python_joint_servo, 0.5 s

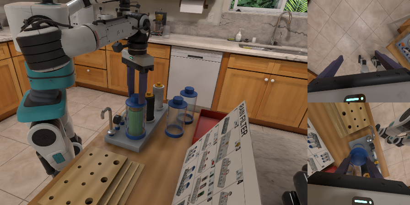R joints 127 83 -117 120 99 -97 -163, 349 -388 206, -1 0 -100, -32 95 0, 58. L joints 118 48 -101 97 -70 98 -120, 460 252 295, 0 0 -100, 21 -98 0, 128. Torso joints 399. Base. Camera 163 -1021 536, 33 82 -47, 93 -35 5
right.servo_j([2.208, 1.455, -2.036, 2.091, 1.720, -1.687, -2.844])
right.gripper.move(0.058)
left.servo_j([2.065, 0.843, -1.765, 1.686, -1.228, 1.707, -2.096])
left.gripper.move(0.128)
torso.move(0.399)
base.move(0.000, 0.000, 0.000)

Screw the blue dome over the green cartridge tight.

right.servo_j([2.207, 1.455, -2.035, 2.090, 1.719, -1.687, -2.846])
right.gripper.move(0.032)
